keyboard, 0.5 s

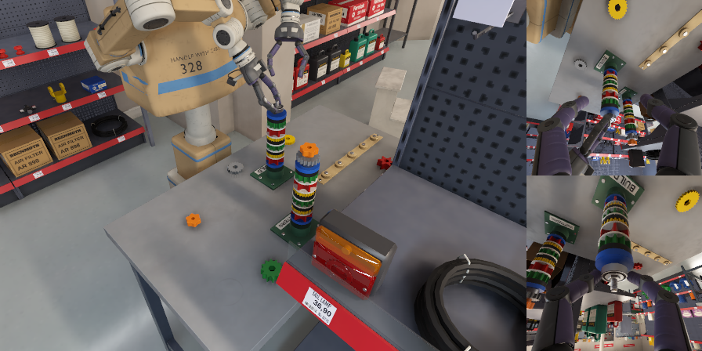R 39 481 892, 55 82 -15, 26 -1 96, 34, tips 0 -26 146, 0 26 147. L 79 447 1048, -5 88 -47, 99 0 -10, 74, tips 0 46 146, 0 -45 147. Base. Camera 754, 0 65 76, 100 -1 0

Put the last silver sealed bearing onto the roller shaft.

R> f7 x18 thumb 0 -3 1 index 0 5 1
